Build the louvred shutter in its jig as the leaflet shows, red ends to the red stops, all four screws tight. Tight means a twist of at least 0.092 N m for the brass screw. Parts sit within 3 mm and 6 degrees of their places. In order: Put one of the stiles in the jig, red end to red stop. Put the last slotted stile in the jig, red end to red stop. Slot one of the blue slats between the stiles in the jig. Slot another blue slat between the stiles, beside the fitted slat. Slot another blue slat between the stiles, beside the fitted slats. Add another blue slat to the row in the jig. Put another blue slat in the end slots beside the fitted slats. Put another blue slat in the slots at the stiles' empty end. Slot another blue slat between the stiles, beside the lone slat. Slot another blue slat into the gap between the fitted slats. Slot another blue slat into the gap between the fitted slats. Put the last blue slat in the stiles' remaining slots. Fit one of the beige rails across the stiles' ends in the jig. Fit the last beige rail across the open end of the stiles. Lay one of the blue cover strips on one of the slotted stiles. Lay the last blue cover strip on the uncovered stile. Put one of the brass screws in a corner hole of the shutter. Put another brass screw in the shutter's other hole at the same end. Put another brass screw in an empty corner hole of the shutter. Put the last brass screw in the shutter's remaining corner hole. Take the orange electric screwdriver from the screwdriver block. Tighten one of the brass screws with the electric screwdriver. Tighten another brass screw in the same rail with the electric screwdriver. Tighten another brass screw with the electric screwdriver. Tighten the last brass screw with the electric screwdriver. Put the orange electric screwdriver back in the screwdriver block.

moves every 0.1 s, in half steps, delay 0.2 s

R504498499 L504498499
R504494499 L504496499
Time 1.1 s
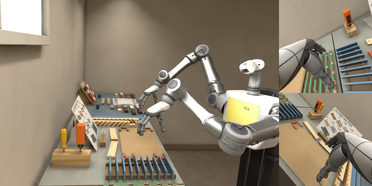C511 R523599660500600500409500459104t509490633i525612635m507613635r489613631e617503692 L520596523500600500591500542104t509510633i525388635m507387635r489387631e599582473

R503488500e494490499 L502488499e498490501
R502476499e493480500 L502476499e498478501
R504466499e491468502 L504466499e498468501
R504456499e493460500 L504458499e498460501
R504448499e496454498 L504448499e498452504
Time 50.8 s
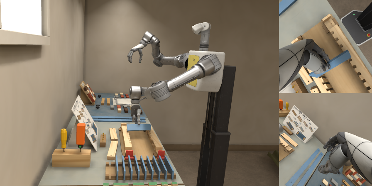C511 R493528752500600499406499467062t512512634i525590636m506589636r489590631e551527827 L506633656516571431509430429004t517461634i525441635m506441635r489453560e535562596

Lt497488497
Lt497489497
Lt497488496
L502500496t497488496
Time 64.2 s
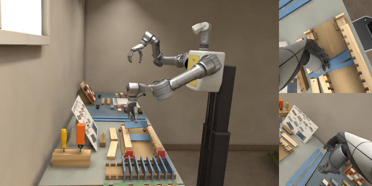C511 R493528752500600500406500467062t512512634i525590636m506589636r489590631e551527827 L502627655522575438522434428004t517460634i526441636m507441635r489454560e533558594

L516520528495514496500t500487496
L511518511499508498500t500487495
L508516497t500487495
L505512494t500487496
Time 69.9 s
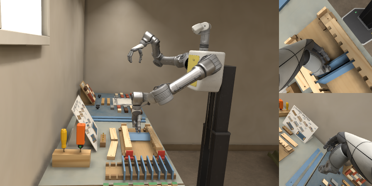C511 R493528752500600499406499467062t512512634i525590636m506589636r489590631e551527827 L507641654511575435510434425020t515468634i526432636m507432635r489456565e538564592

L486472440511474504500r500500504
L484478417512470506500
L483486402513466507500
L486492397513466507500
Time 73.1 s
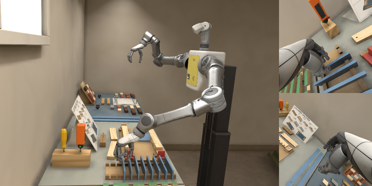C511 R493528752500600500406499467062t512512634i525590636m506589636r489590631e551527827 L489640535501600500599499514021t515468635i526431636m507431635r489457571e596557541

hold
L501498504
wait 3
L501504502
L501510502
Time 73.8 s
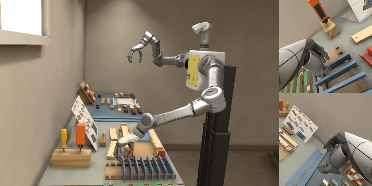C511 R493528752500600500406499467062t512512634i525590636m506589636r489590631e551527827 L489640535501600500599499514021t515468635i526431636m507431635r489457571e596558541

L500520503
L500524503
L500524503501502502500
L500516500
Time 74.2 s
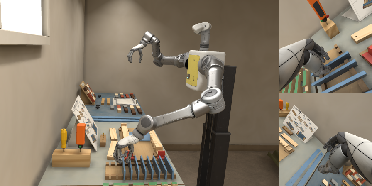C511 R493528752500600500406499467062t512512634i525590636m506589636r489590631e551527827 L489644535501600500599499513021t515468635i526431636m507431635r489457571e595560542

hold
L503500500
hold
hold
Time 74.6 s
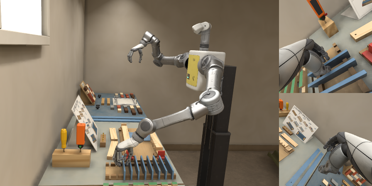C511 R493528752500600499406499467062t512512634i525590636m506589636r489590631e551527827 L488647535500600501599500513021t515468635i526431636m507431635r489457571e595561543

Lt500497500i500502500m500502500
Lt501494500i500506500m500505500
Lm500505500
Lt501495500i500506500m500505500
Lt501495500i500506500m500505500
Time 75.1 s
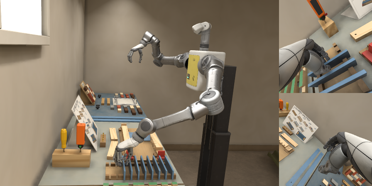C511 R493528752500600500406499467062t512512634i525590636m506589636r489590631e551527827 L488647535500600501599500513011t516463635i526436636m507435635r489457571e595561543

L503496500t501495500i500506500m500505500
L501490502t500500499i499501500m500506500
L501480502t501495498i499504498m500502499
L501462502t501489497i499505498m500502498r500500499
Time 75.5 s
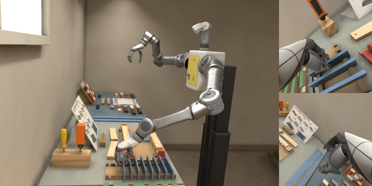C511 R493528752500600500406499467062t512512634i525590636m506589636r489590631e551527827 L488646535500600501599500513005t516461635i527440637m507440636r489457571e595561543

L502448506t502484495i499507498m500504497r500500497
L504438515499504498500t502484495m499505497
L508438530498510494500t501486495i498508497m499506497r500500497
L508446549498518491500t501486496r500500497
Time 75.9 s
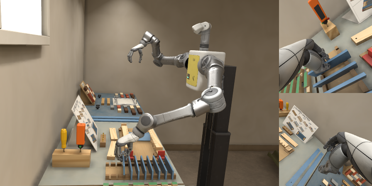C511 R493528752500600500406500467062t512512634i525590636m506589636r489590631e551527827 L489637536500600500599500512004t517460634i527441636m507440636r489457568e597556540

L508458569500522487500t501486496r500500497
L508474589501528484500t501486495r500499497
L509484604499532483500t501486495r500499497
L507492614498534481500t501486495r500499497
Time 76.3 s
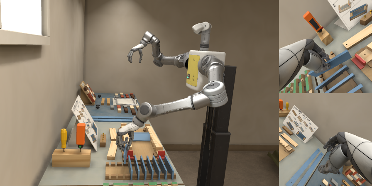C511 R493528752500600500406499467062t512512634i525590636m506589636r489590631e551527827 L490629549508600498600492497003t517460635i526441636m507440635r489456565e595549538

L505494618498534481500t501486495e444498516
L505494618498534481500t501486495r500499498
L508490615497534482500t501486495
L511490613497534482500t501486495r500498499
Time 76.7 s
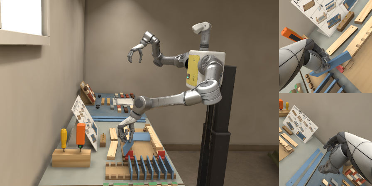C511 R493528752500600500406500467062t512512634i525590636m506589636r489590631e551527827 L492628568518598494596481477003t517460634i526441636m507440635r489455562e589549540

L513490611495534484500t501486495
L512494614492534483500t501486495
L511496615491534485500t501486495
L511498615491534485500t501486495
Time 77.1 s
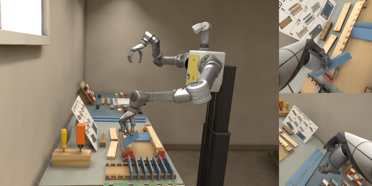C511 R493528752500600500406500467062t512512634i525590636m506589636r489590631e551527827 L494626591527595485585469457003t517460634i526441636m507440635r489453560e578550544

L513498611491534485500t501486495
L516500612489534486500t501486496
L517500613490534487500t501486496e421510568
L518502612490534487500t501486495
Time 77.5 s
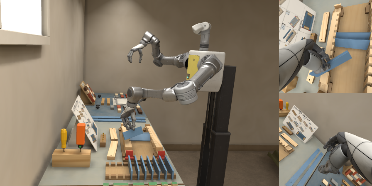C511 R493528752500600500406500467062t512512634i525590636m506589636r489590631e551527827 L497626616532590469566456439003t517460634i526441636m507440635r489453560e560554557

L517502611487532487500t501486495
L519502609486532488500t501486495
L518502612487534490500t501486495
L517502611487534490500t501486495
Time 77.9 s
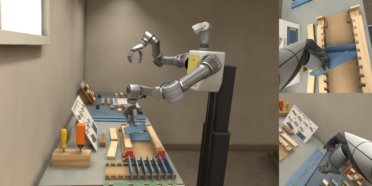C511 R493528752500600500406500467062t512512634i525590636m506589636r489590631e551527828 L500627638530583454546445431003t517460634i526441636m507440635r489453560e545556573

L514504610487532490500t501486495
L513504606487532490500t501486496
L517508598488530491500t501486496
L517514578490526493500t501486495
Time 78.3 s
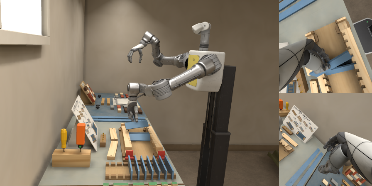C511 R493528752500600500406500467062t512512634i525590636m506589636r489590631e551526828 L502628660524576440524435428003t517460634i526441636m507440635r489453560e533558595

L517518555492520493500t501486495
L513520530495514496500t501486495
L510520513497508500500t501486495
L506516501500504500500t500486495
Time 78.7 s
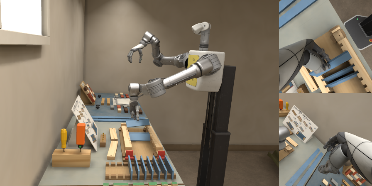C511 R493528753500600499406499467062t512512634i525590636m506589636r489590631e551526827 L504631673518570431510429430003t517460634i526441636m507440635r489453560e529560610

L504512495t500486495
Lt500486496
Lt500486496
Lt500486495
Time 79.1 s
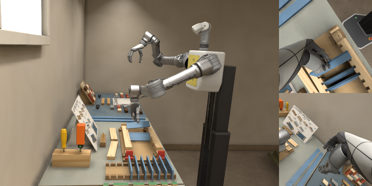C511 R493528752500600499406499467062t512512634i525590636m506589636r489590631e551527827 L505634673517570431509429430003t517460634i526441636m507440635r489453560e530561611

Lt500486495
Lt500486495
Lt500486495
L502500496t500486495
L504500495t500486495
Lt500486495
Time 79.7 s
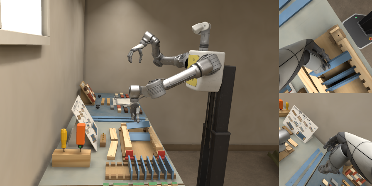C511 R493528752500600499406499467062t512512634i525590636m506589636r489590631e551526827 L505634673517570431509429430003t517460634i526441636m507440635r489453560e530561611

Lt500486495
Lt500486496
Lt500486496
L502496499502500503500t500486495
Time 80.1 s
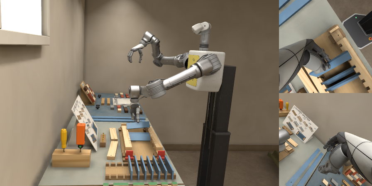C511 R493528752500600499406499467062t512512634i525590636m506589636r489590631e551527827 L505634672517570431509429430003t517460634i526441636m507440635r489453560e530561611

L502496496505498506500t500486495
L501498492507496510500t500486495
L500504490506496508500t500486495m500506497
L500508487504500505500t500486495
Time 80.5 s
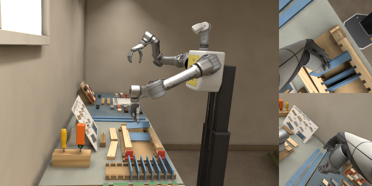C511 R493528752500600499406499467062t512512634i525590636m506589636r489590631e551527827 L505634672515573433513432428003t517460635i526441636m507440635r489453560e531561608

L501510489501502504500t500486495
L504510489499504506500t500486495
L505510491499504506500t500486495
L507508490499506506500t500486495
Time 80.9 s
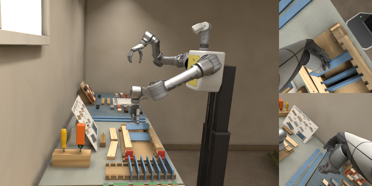C511 R493528752500600499406499467062t512512634i525590636m506589636r489590631e551527827 L504636670512574434514433427003t517460634i526441636m507440635r489453560e532562606

L505504491t500486495
L504502492500504503500t500486496
Lt500486496
Lt500486495
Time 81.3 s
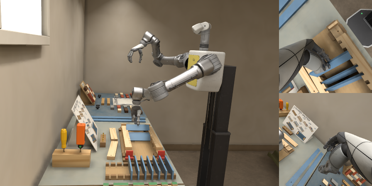C511 R493528752500600499406499467062t512512634i525590636m506589636r489590631e551527827 L505638668508574433514433427003t517460634i526441636m507440635r489453560e533563604

Lt500486495
Lt500486495
L504500495t500486495
L505506491501500502500t500486495
L508514484t500486495e503500490
L509520478t500486495
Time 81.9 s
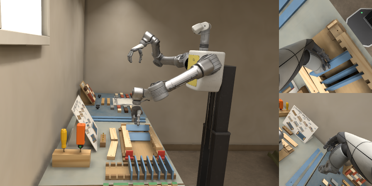C511 R493528752500600499406499467062t512512634i525590636m506589636r489590631e551527827 L505638668507574434514433427003t517460634i526441636m507440635r489453560e533563603

L508522474498500501500t500486495
L508524471t500486495
L506522475t500486496
L506518478t500486496
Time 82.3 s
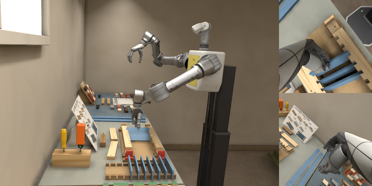C511 R493528752500600499406499467062t512512634i525590636m506589636r489590631e551527827 L506642664506574433514433427003t517460634i526441636m507440635r489453560e534564601

L505510486t500486495
Lt500486495
Lt500486495
Lt500486495
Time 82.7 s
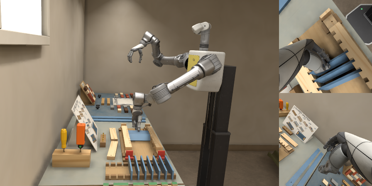C511 R493528752500600499406499467062t512512634i525590636m506589636r489590631e551527827 L507646660506574433514433427003t517460634i526441636m507440635r489453560e536566598

Lt500486495
Lt500493498i499504499m500503499
L502496499t500500501i500501500m500501500
Lt500501500i500499500m500499500
hold
L501494502t500500499i500499499m500499499
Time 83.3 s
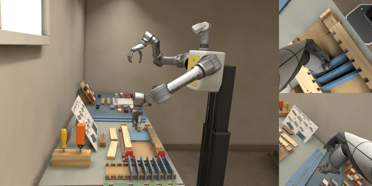C511 R493528752500600499406499467062t512512634i525590636m506589636r489590631e551527827 L507645660506574433514433427006t516461635i527440636m507439636r489453560e536566598

L501490504t500501500m500499500
L500480510t499505500i500495500m500495500
L500470513503498500500t499507500i499490500m500493500r500502505
L498464504504492502500t499504500i499493500m500495500
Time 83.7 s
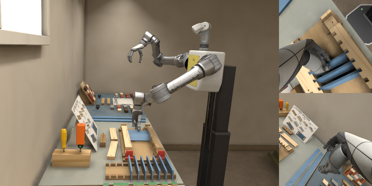C511 R493528752500600499406499467062t512512634i525590636m506589636r489590631e551527827 L506644661506574433515433427008t516462635i527438636m507437635r489453560e536565598

L496464488506486501500i499497500r500501506
L493470462508482501500r500501506
L493474435512476503500i500501500
L494482411515470503500r500501503
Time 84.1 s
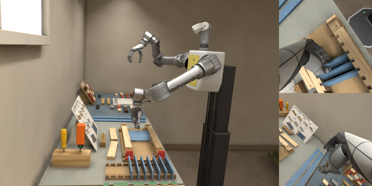C511 R493528752500600499406499467062t512512634i525590636m506589636r489590631e551527827 L505637660511577437521436426020t516467635i526431636m507431635r489455568e536562594

L495486398515466503500m499500500
L494490394515464503500
L493492392516466505500
L491494391516466505500
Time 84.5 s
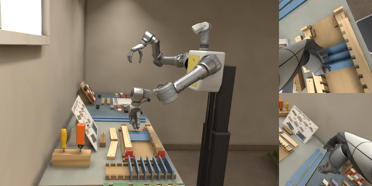C511 R493528752500600499406499467062t512512634i525590636m506589636r489590631e551527827 L504634641522584450540445426020t516467635i526432636m507431635r489456571e546560574

L492496388515466506500
L492494385513464507500
L495492385511464511500e573474431
L497492388510466513500e570476441
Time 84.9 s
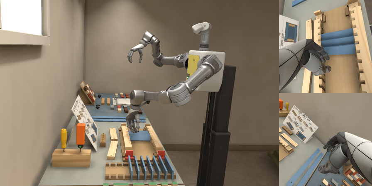C511 R493528752500600499406499467062t512512634i525590636m506589636r489590631e551527828 L503634622528589463557454432020t516467635i526432636m506431635r489456571e557558561

L496496397510466513500e566480452
L496500397510466513500e564482458
L497502394508464514500
L500500392508464514500
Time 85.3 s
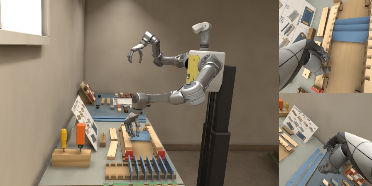C511 R493528752500600499406499467062t512512634i525590636m506589636r489590631e551527828 L501633598527594479578466447020t516467635i526432636m506431635r489456571e575552546

L502498395509466515500
L499496394507466515500
L498496396505466516500
L495498395503466518500
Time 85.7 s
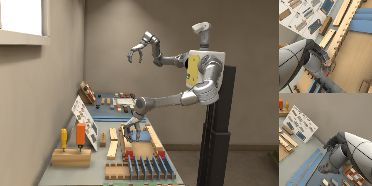C511 R493528752500600499406499467062t512512634i525590636m506589636r489590631e551527828 L500633580522597490590476464020t516467635i526432636m506431635r489456571e586549541

L497500391501464517500
L499502390501464517500
L499502390501466517500
L499508400499470516500
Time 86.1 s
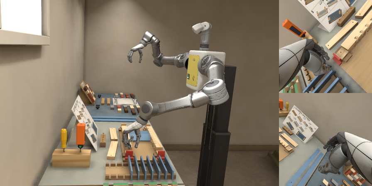C511 R493528752500600499406499467062t512512634i525590636m506589636r489590631e551527827 L499633558513599497598487487020t516467635i526432636m506431635r489456571e596547537

L498516418501472514500
L499522443501478512500
L502524460499484508500
L501522479
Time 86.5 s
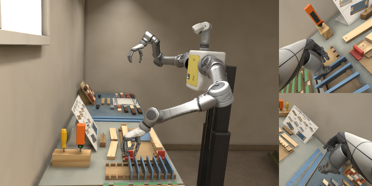C511 R493528752500600499406499467062t512512634i525590636m506589636r489590631e551527827 L498636538502600501600498510020t516467635i526432636m506431635r489456571e603551537

L503518490498496501500
L500510500
hold
hold
